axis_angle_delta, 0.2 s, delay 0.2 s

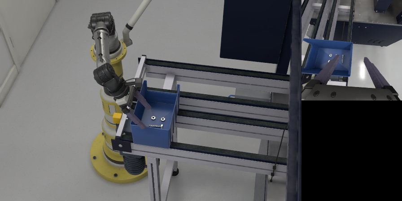R 602 -159 1088, 36 38 -85, 70 -71 -2, 80. Camera 1560 -673 2410, -57 33 -75, 54 84 -5

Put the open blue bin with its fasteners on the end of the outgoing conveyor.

position: -0.1 0.0 0.6; rotation: 0.69 0.47 0.55 0.1
